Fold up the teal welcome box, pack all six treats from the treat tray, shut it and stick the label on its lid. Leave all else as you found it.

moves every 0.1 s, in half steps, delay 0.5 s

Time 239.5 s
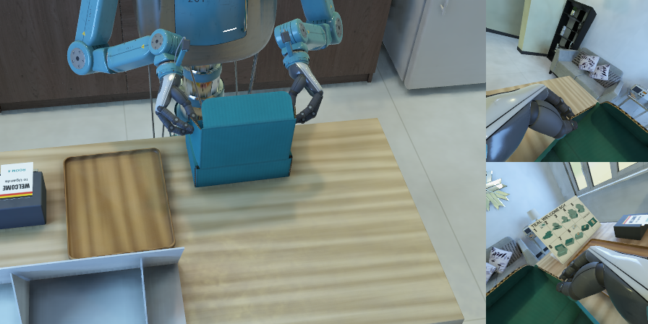C547 R485812566574542448436521426000t517539624i521553625m504554625e409821641 L550812578450542424413478545000t517460624i521446625m504445624e581821683

Rt500510497i499492497m501498499 Lt500491497i499505498m501504498
Rt500503499i500497499m500499500 Lt500497499i500502499m500501499
Rt500499500i500501500m500501500 Lt500501500i500499500m499500500
Rt500499500i500501500 Lt500501500i500499500m499499500
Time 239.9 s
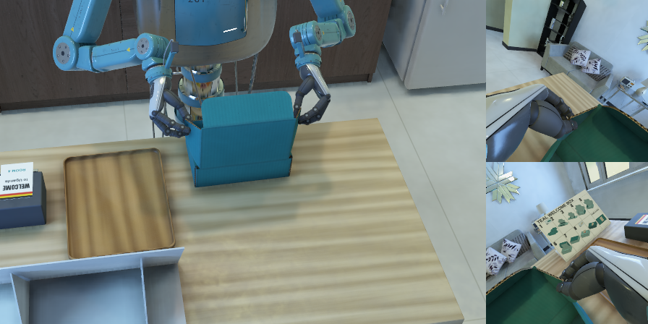C547 R483812565577542453441522422000t517539624i521553625m504554625e405819640 L551812578446542427416477550000t516461624i521447624m505445624e585819684

Rt500498500i500502500m500502500 Lt500502500i500498500m500498500
Rt500498500i500502500m500503500 Lt500502500i500497500m500497500
Rt500495500i500507500m500506500 Lt500506500i500494500m500494500
Rt499490500i500514499m500511500 Lt500511500i500488501m500489501
Rt499485499i500521498m500515500 Lt499516500i500484501m500485501
Rt499483500i500518500m500517501 Lt499518500i500482500m500482500
Rt500483500i500515501m500516501 Lt499516500i500484500m500485500
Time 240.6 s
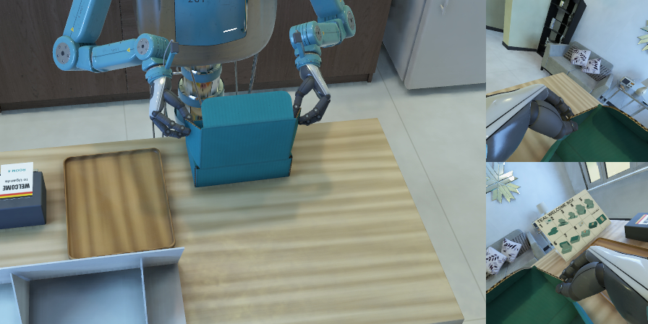C547 R484812565578543453441522422004t517537625i521555626m504556625e405819640 L551812578446542427416477550004t516463624i521445625m504443624e585819684

Rt500489500m500510500
hold
hold
hold
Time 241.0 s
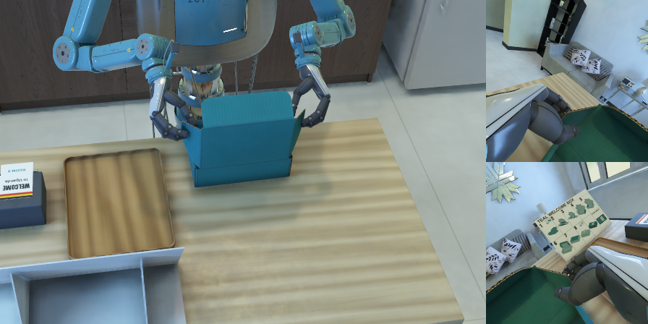C547 R484812565578542453441522422037t515522624i521575624m504573625e405819640 L551812578446542427416477550037t516479624i521427625m504427625e585819684

hold
hold
hold
R497498499501496502500 L503498501501504497500
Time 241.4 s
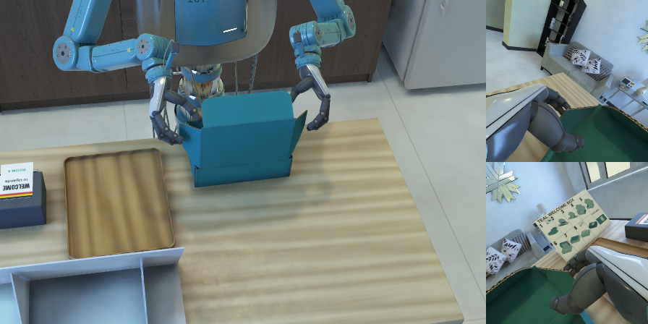C547 R484812565578542453441522422057t515511624i521583626m504583625e405819640 L551812578446542427416477550057t515489624i521417625m504418625e585819684

R480490500503480512500 L517490508509520490500e561464495
R464480498507462521500 L532480514516538482500
R459478496509452526500 L540478515519548479500
R463480495508448527500 L537480510519552479500
R467488490505448526500 L534486503515554478500
R471492484502448525500 L531492495513554479500
R478494479502446523500 L528496490509554481500
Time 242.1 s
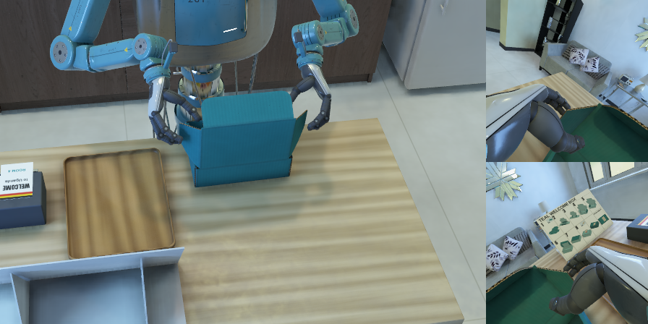C547 R481811565579547461448520417057t515511624i521583626m504583625e396813636 L553811579441548434420479556057t515489624i521417625m504418625e596812683

R484498479500444520500 L523496488505554482500
R495502474495444509500 L513500481498554490500
R506506469492444497500 L505506472493556499500
R520510467490448482500 L491510460485552511500
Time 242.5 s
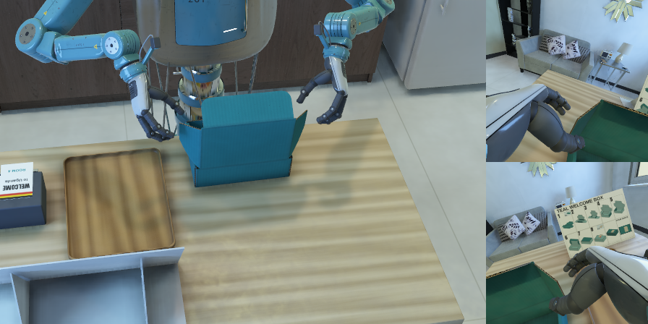C547 R474808565577564493477517404057t515511624i521583626m504583625e382796627 L560808582432564465443482580057t515489624i521417625m504418625e612795680

R532514464490452472500 L483514451479548522500
R540518463490454467500 L477516449477546528500
R545514463490456467500 L478514451477544528500
R543514468491460469500 L480514454478540525500
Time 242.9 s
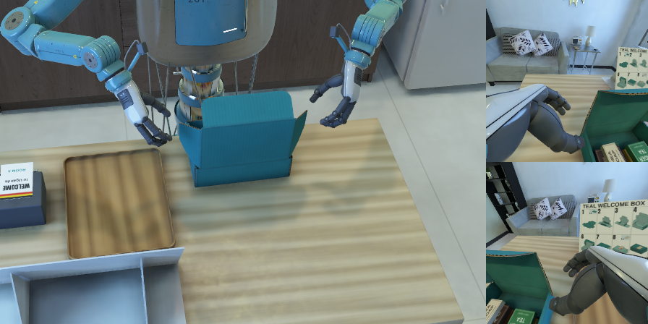C547 R471808561566572521515514402057t515511624i521583626m504583625e382789621 L564808579430571494476485596057t515489624i521417625m504418625e613790672

R537514471492464471500 L481514456481536521500
R527512477494472476500 L483512466486528517500
R515506489496486486500 L490506482493514510500
R504504498497496497500 L498504496496504502500
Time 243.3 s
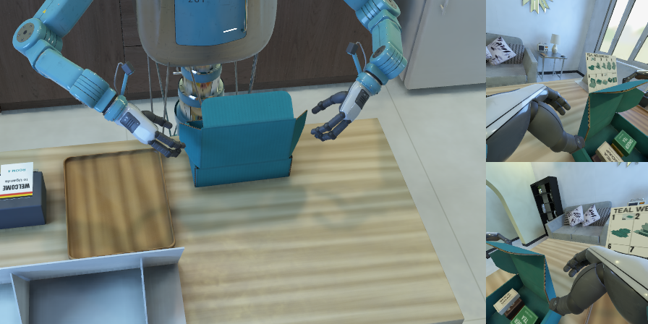C547 R479811553569559543553499415057t515511624i521583626m504583625e395796614 L559811569420558513517501599057t515489624i521417625m504418625e602796657

L501500502499500498500
hold
hold
hold
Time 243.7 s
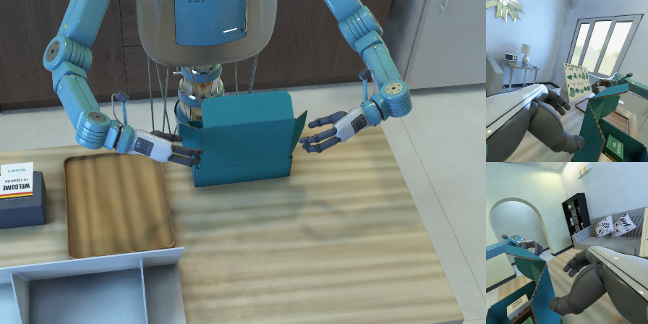C547 R485813549568549554567486427057t515511624i521583626m504583625e411797606 L556813562416549524535514593057t515489624i521417625m504418625e591793642

hold
hold
L502502499
hold
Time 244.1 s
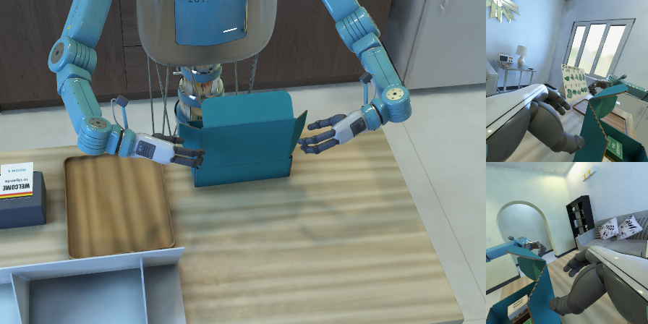C547 R485813549568550554568485428057t515511624i521583626m504583625e411797606 L556813562417549524535514593057t515489624i521417625m504418625e591793642

hold
R507498506497500499500 L492500506497500499500
R515496515496500500500 L481500513494502501500
R524496529495496498500 L473498523494506501500
R528498538496490495500 L464498527495508502500
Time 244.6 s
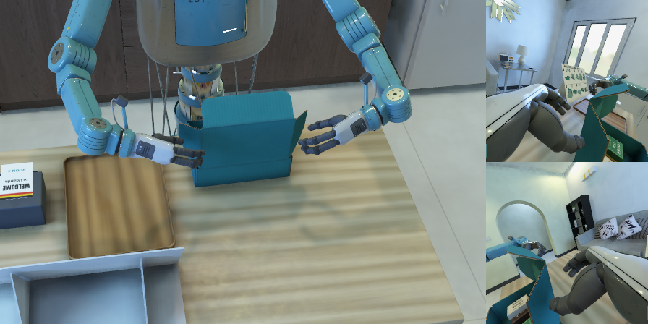C547 R485813549568550554568485428057t515511624i521583626m504583625e411797606 L556813562417549524535514593057t515489624i521417625m504418625e591793642

R531498541495486493500 L458500525493512503500
R530498539492484492500 L458500523491516504500
R524500540485486491500 L463500525483514501500
R515504539474490492500 L470502531473510499500
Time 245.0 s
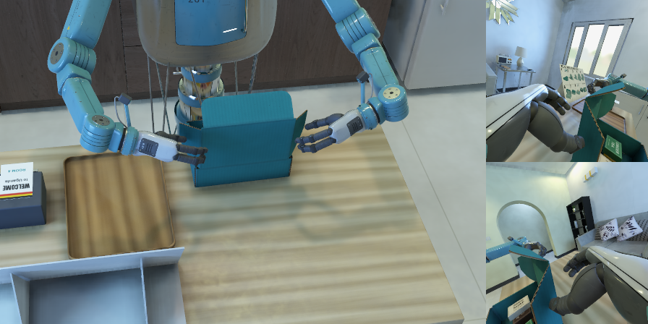C547 R488812554568551553569482430057t515511624i521583626m504583625e410799608 L552813566417550525538517591057t515489624i521417625m504418625e592796645

R506506543464496492500 L479506537463506495500t501499500
R498510545457498491500 L486510543457502492500
R493514544454500490500 L489514544455500491500t500498500
R492516541457500491500 L488516542457500491500
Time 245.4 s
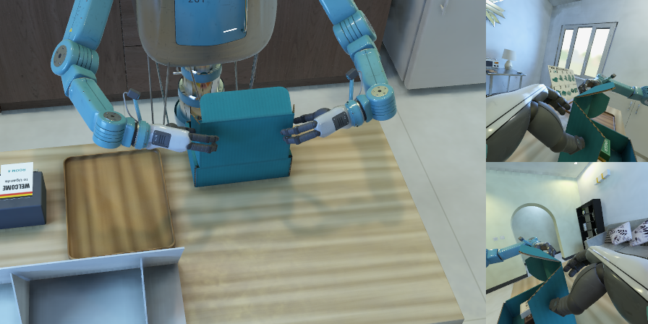C547 R494812562565552556575472439058t514510624i521583626m504583625e412802610 L544813571419552527546527585058t515491624i521417625m504418625e590800647

R494512527473500494500t500502500 L492512527472500495500
R498506510490500498500 L496506511
Li500501500
hold
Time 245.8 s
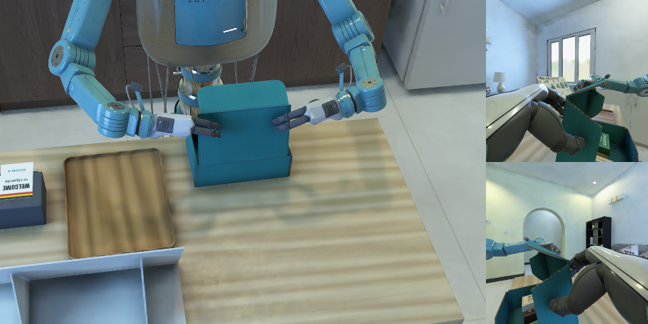C547 R493815570568563538573451452058t515510624i521583626m504583625e406808619 L541815579423563511549548572058t515490624i521417625m504418625e591807658

Rt500502501 Lt501498500
R500506509490500498500 L495508509490500498500i500502500
R497518523473500492500e485516535 L492518526472502495500
R494528536458502490500t500503500 L490528537459502492500
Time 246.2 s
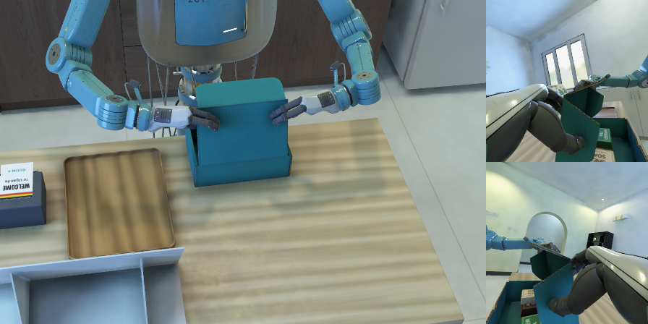C547 R493816572568565533572446457058t515510624i521583626m504583625e404810623 L541816581424565505550554568058t515490624i521416625m504418625e592810664

R493532538452502490500t500504500i500497500m500498500 L488532538455500491500i501502500
R493534534453500492500t500506500i500496500 L488534533455500491500
R494536531457500491500i500495500m500497500 L491538530457500491500
R494530522466500493500t500506499 L494532520466500493500i500502500
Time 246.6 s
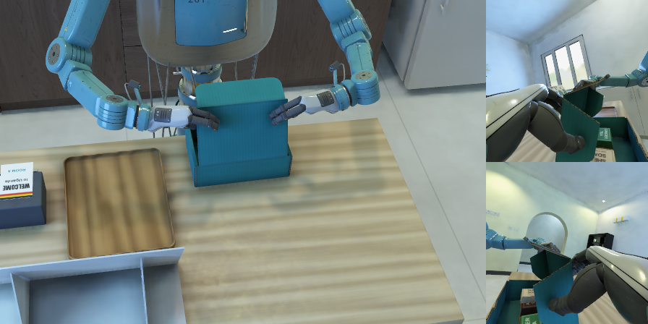C547 R492819575570566525570439464058t515510625i521583626m504583625e403812626 L540818584426567497552561560057t516489624i521416625m504418625e591811667

Ri500496500m500498500 L497518508t500499501
R501504502t500506499i500495499m500497499 L498506501496502500500
Rt500504500m500497500
Rt500503500i500496500
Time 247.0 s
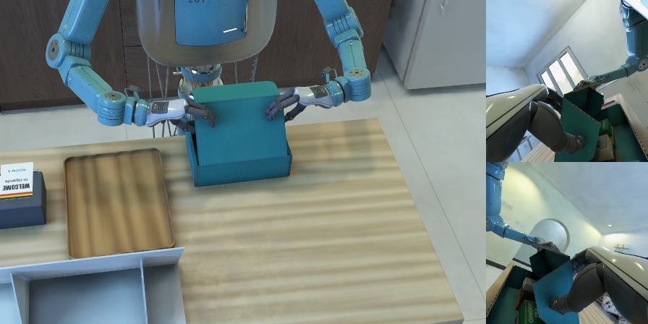C547 R491825580574567505567427483054t516512625i521581626m504581625e402817639 L539824590430567477556572541057t515489624i521417625m504418625e587817678

Rt500502500i500498500m500500501
Rt500502500m500501500 Lt500500499i500502500
Rt500501500i500499500 L504498498512494501500t500500499i500501500
L512488497533484505500t500500501i500499500e526486510
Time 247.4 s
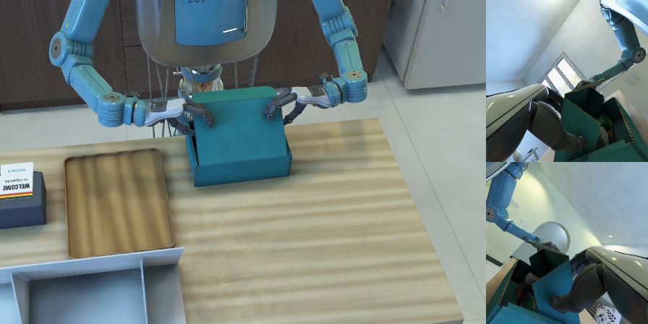C547 R490826581575566500566426488049t515514625i521580625m504577625e402818641 L538826591430566472557575535057t515490625i521417625m504418625e586819680

L520482496547478508500t500500501m500499500
L523478497550476509500t501501501i500497500m500498500
Rt500501500 L521482493550476509500t500507500i500492500m500492500
L517486488552476508500t500513499i500488500m500487500
L516490482552474510500t500517499i500484500m500484500
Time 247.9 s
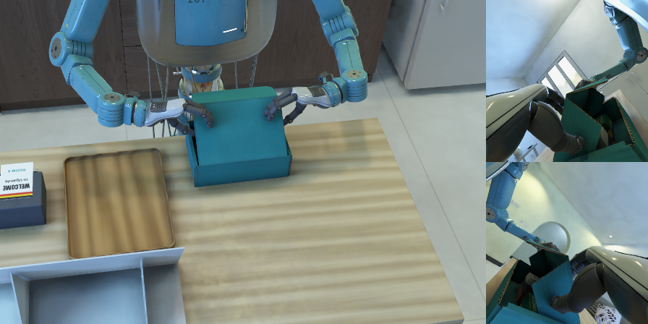C547 R490826581575566500566426488051t515514625i521580625m504578625e402818641 L540825591431569478552569550058t515491625i521417625m504418625e588817681

L514494477552474510500t500514498i500487499m500486500
Rt499500500 L512498473552476508500t500507499i500493499
L511502471552476508500
L510504469552474508500
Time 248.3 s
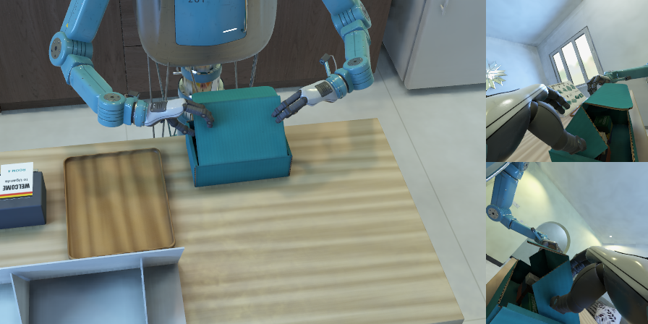C547 R490826581575566500566426488051t515513625i521580625m504578625e402818641 L544821589430571492538547580078t515500625i521407626m504407625e596812681

Rt500501500 L510504469552474508500
L511504471552476508500
L510504474552476508500
L510506474552474508500
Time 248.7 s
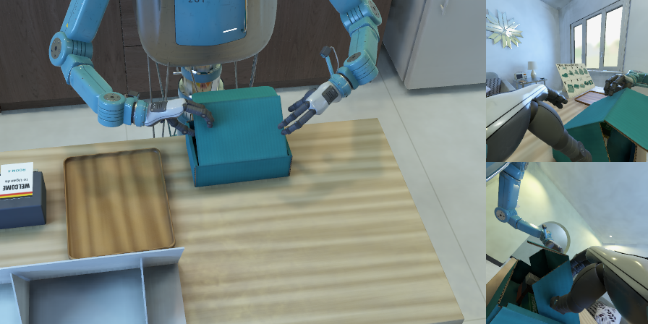C547 R490826581575566500566426488051t515513625i521580625m504578625e402818641 L546821584426567505520515597096t515510624i521396625m504396625e600807676

L512506473552474508500
L509508472550476509500
L506510473549476507500
L489516481542480506500
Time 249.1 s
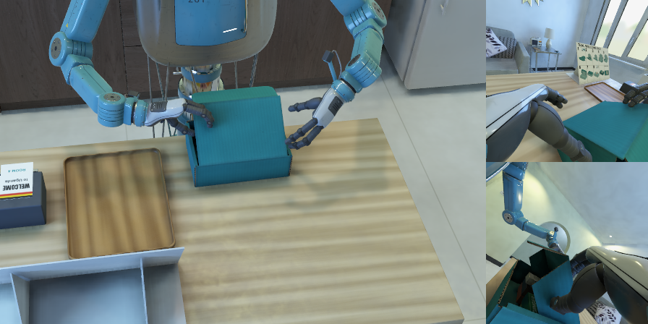C547 R490826581575566500566426488051t515513625i521580625m504578625e402818641 L548822579421560514504482598096t515510624i521396625m504396625e601803667

L466526493528486503500
L450530506514492503500
L449528514504498500500
L459524516
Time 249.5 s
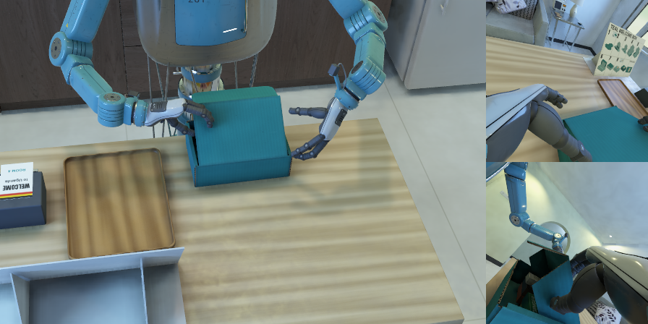C547 R490826581575566500566426488051t515513625i521580625m504578625e402818641 L550824573414547520488444582096t515510624i521396625m504396625e599799657

L473520514
L484512509
L493506505
Rt501501500
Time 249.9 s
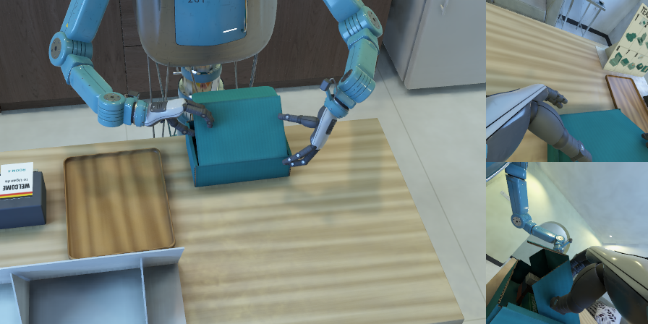C547 R490826581575566500566426488051t515513625i521581625m504578625e402818641 L541829574412544520485436576096t515510624i521396625m504396625e595802655

hold
Lt498499500m500501500
R497494499t501506500i500498500m500499500 Lt497499500
R477470493497498503500t500508500i500495500 L501502502497498499500
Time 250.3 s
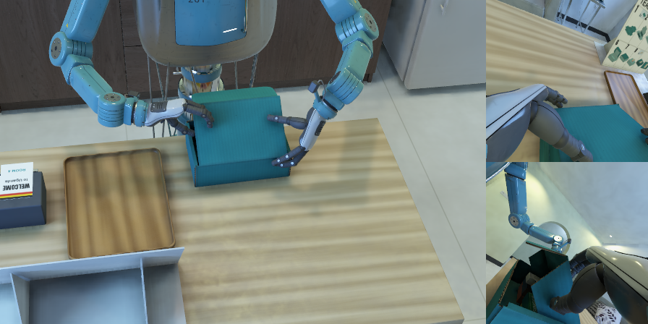C547 R490827581575566500566426488052t515512625i521580625m504578625e402818641 L537831576412544520486436576096t517511624i521396625m504395625e594804656

R459440487496494511500t500508499 L503502503
R462414499494490520500t500507499i500496499m500497500 L503502503497498499500t496498500
R482406519490488526500t500507499i500495499m500495499
R512416543486486528500t500500501i500498500m500498500 Lt495498500
R541436558483486527500t500504501i500494501m500495501
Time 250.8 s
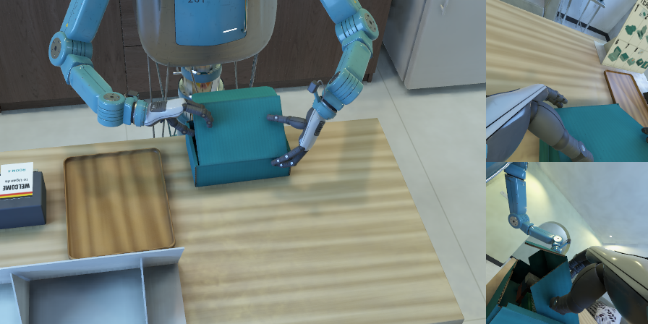C547 R489824581574567500567426489048t515515625i521578626m504577625e400817640 L537831576412544520485437576096t517511623i522396625m504396625e594804656

R567470567483488521500t500508501i500490501m500490501 Lt495497500
R583498569484490514500t500511500i500489500m500488500
R591512567484490509500t501514496i499491497m500495498 Lt495497500
R593514566484490509500t503529489i499481493m500490496
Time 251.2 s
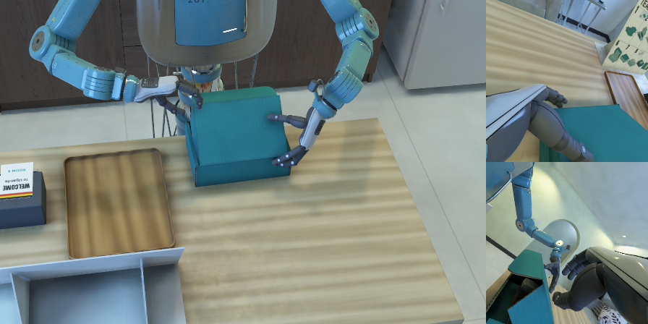C547 R485805586559580500580441502036t515522624i521572625m504574625e391807631 L537831576412544519484437576096t517511623i521396625m504396625e594804657

R588514566484490507500t499500500i500499500m500499500 Lt495497500
R583518564484490507500t500506498i500495499m500496499
R575534546485492506500t499489504i500506502m500502502 Lt496496500
R564546526490492507500t500502500i500499500m500499500 Lt496495500
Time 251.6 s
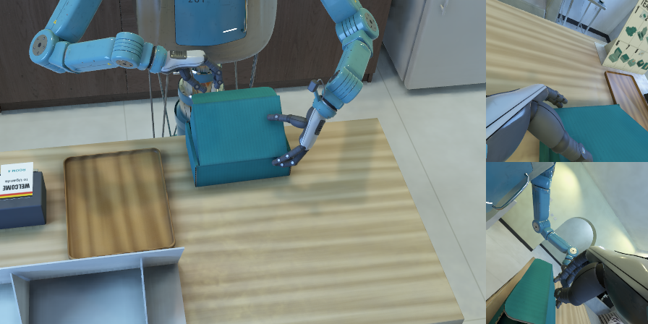C547 R500804598551586494585450513014t516533624i521561625m504563625e398807623 L537831576412544519484437576096t516511623i521396625m504396625e594804657

R537534510t499492503i500506502m500501502
R512514503498498501500m500501501 Lt497497500
Lt497497501
L500502500
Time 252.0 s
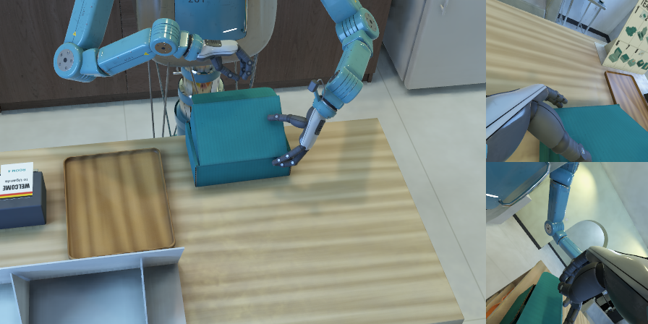C547 R517809610547588488587457525001t516541622i521555623m504559624e414812620 L538831576412544519484437576096t515509623i521396625m504396625e594804657

Lt498497501
hold
Lt498498500
hold
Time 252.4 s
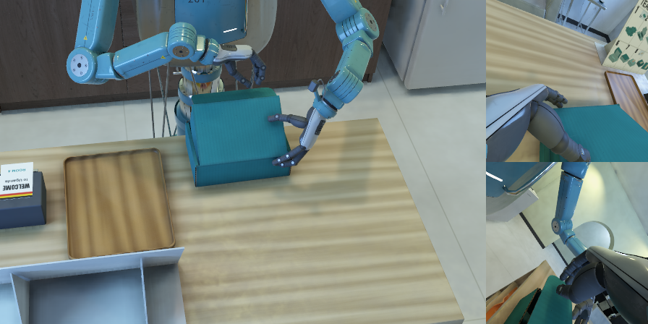C547 R522814611545588487587459528012t515534624i521561625m504561626e418813620 L538832576412544519485437576096t514507624i521396625m504396625e594804657

Lt499499500
hold
hold
hold
Lt499498500
hold
Lt500499500
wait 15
Lt500499500
hold
hold
hold
hold
hold
hold
hold
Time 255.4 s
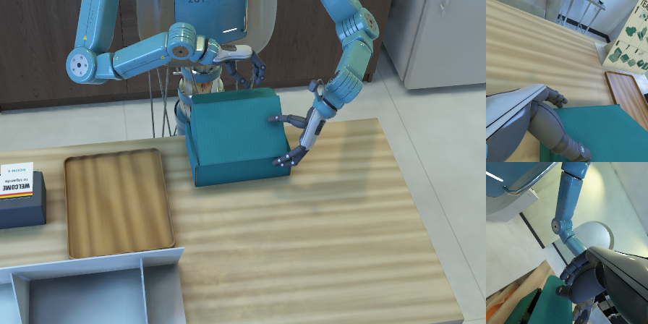C547 R522814611545588487587459528012t515534625i521561625m504561626e418813620 L538832576412545519484437576094t516505623i522396625m504396625e594804657

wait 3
R501514497497498499500 L499502503497500499500
R500528496495496498500 L500502504497498499500
R499534498488498497500 L500502504497498499500
R498530501481500495500 L499502503496500500500
R498530501476500495500 L501502502496500500500t497499500
R499530498476500495500t501499500 L501502502496500500500
R500528496476500495500t501498500 L500502500
R502526495479500496500 L500502500497500499500
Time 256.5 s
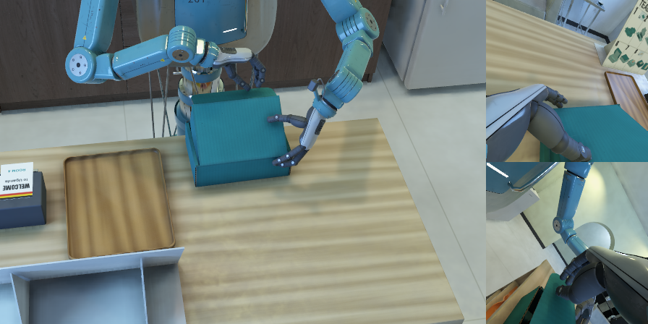C547 R522818610547587484586459531012t515534624i521561625m504561626e416814622 L538832577413545517483439577094t517505623i521396625m504396625e595804658

R500524491479500496500 L500502500497500499500
R501522488481500495500t500497501 L499502503496500500500
R501522487481500495500t499496501 L499502503496500500500
R501520487481500495500 L499502503495500498500
